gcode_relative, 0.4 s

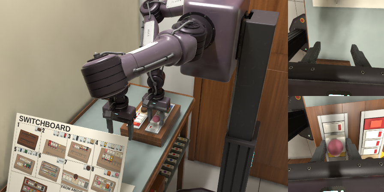R 249 24 92, 0 -1 -100, 100 1 0, 43. L 294 261 180, 0 0 -100, 100 2 0, 70. Base. Camera -171 1081 935, 35 -77 -53, -91 -40 -1

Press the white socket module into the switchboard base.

T1 G91 G1 X0.7 Y0.7 Z-2.3
